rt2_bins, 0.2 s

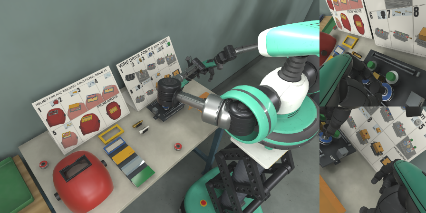R 456 -100 152, 0 1 -100, 89 45 0, 32, tips 15 14 124, 15 79 125, 6 44 74, -10 40 66, -21 39 59. L 482 97 118, 0 0 -100, -43 -90 0, 12, tips 14 -28 124, 16 -65 125, 7 -45 63, -10 -43 56, -22 -42 51. Base. Camera -216 739 1032, 54 -41 -73, -61 -79 0

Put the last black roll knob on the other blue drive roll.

0 128 128 128 128 128 128 169 128 128 128 128 128 128 128 128 128 128 128 128 128 128 128 128 128 125 128 128 128 255 129 128 128 128 128 128 128 128 128 128 128 128 128 128 128 128 128 128
